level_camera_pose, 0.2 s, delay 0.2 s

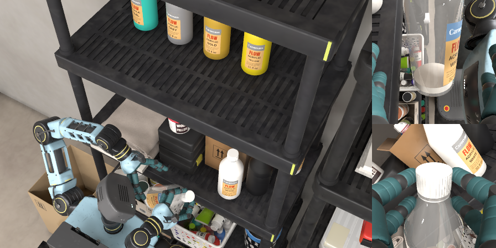R -26 1415 788, 64 14 75, 50 66 -56, 31, tips 18 -23 131, 19 24 131, -19 28 131, -19 -29 131. L -142 1452 869, 61 70 -37, -54 3 -84, 112, tips 19 66 131, 19 -66 131, -19 -66 131, -19 66 131. Camera 2593, -1 79 61, 100 2 0
R493854447564514575550566444031t500500500i500500500m500500500r500500500 L464863467561570463446503416112t500500500i500500500m500500500r500500500

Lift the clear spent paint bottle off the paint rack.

R493855447565516574545570445016t501515495i500475490m500475491r500522494
